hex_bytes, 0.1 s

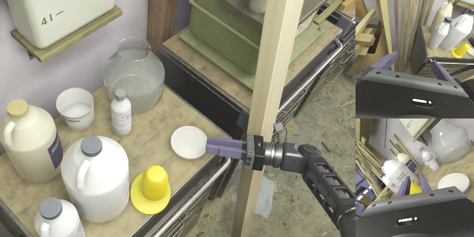R 178 899 523, -98 9 17, 20 47 86, 28. L -145 836 -80, -45 57 68, 82 -3 57, 110. Camera 1064, 8 83 56, 100 -10 0

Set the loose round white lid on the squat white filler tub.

7B885D7CB7C38408BABDD800800800800800800000
